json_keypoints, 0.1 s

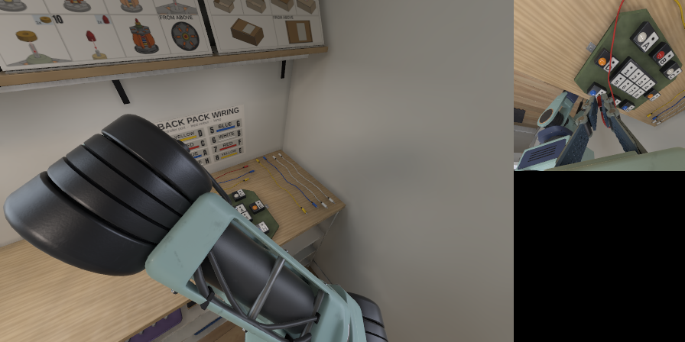R 291 353 157, -2 -42 -91, 99 -11 3, 11. Head 2 42. Camera 4 139 683, 74 3 -67, 4 -100 0
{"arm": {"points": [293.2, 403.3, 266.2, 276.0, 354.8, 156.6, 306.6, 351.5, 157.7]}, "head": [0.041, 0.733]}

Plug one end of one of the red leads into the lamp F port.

{"arm": {"points": [298.5, 379.0, 242.9, 282.6, 324.0, 137.0, 302.4, 321.5, 137.1]}, "head": [0.041, 0.731]}
